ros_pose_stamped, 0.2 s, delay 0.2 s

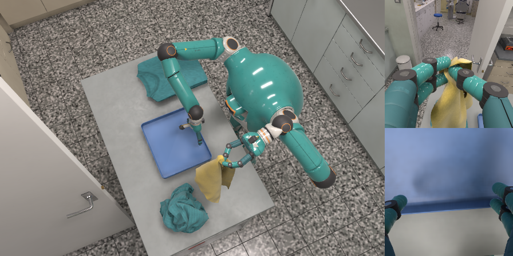R 364 -26 53, 1 0 -100, -16 -99 0, 110, tips 0 -64 145, 12 63 147, -12 63 147. L 440 317 581, 97 -1 -26, -1 -100 0, 0, tips 0 8 146, 12 -6 148, -12 -6 147. Base. Camera 737 611 1794, -20 -35 -92, -86 51 -1
right_pose: {position: {x: 0.3638, y: -0.0258, z: 0.0533}, orientation: {x: -0.997, y: 0.081, z: -0.005, w: 0.001}}
right_gripper: {position: 0.1098}
right_thumb: {thumb_x: 0.0000, thumb_y: -0.0640, thumb_z: 0.1452}
right_index: {index_x: 0.0115, index_y: 0.0627, index_z: 0.1467}
right_middle: {middle_x: -0.0115, middle_y: 0.0631, middle_z: 0.1469}
left_pose: {position: {x: 0.4403, y: 0.3169, z: 0.5811}, orientation: {x: 0.794, y: -0.002, z: 0.607, w: 0.004}}
left_gripper: {position: 0.0000}
left_thumb: {thumb_x: 0.0000, thumb_y: 0.0079, thumb_z: 0.1462}
left_index: {index_x: 0.0115, index_y: -0.0057, index_z: 0.1476}
left_middle: {middle_x: -0.0115, middle_y: -0.0056, middle_z: 0.1467}
base: {forward: 0.0000, left: 0.0000, turn_left: 0.000}

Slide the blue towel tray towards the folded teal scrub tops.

right_pose: {position: {x: 0.3068, y: -0.0311, z: 0.0414}, orientation: {x: -0.996, y: 0.093, z: 0.000, w: 0.002}}
right_gripper: {position: 0.1101}
right_thumb: {thumb_x: 0.0000, thumb_y: -0.0648, thumb_z: 0.1458}
right_index: {index_x: 0.0115, index_y: 0.0632, index_z: 0.1471}
right_middle: {middle_x: -0.0115, middle_y: 0.0630, middle_z: 0.1466}
left_pose: {position: {x: 0.4403, y: 0.3165, z: 0.5811}, orientation: {x: 0.794, y: -0.002, z: 0.607, w: 0.004}}
left_gripper: {position: 0.0005}
left_thumb: {thumb_x: 0.0000, thumb_y: -0.0108, thumb_z: 0.1361}
left_index: {index_x: 0.0115, index_y: 0.0096, index_z: 0.1401}
left_middle: {middle_x: -0.0115, middle_y: 0.0077, middle_z: 0.1405}
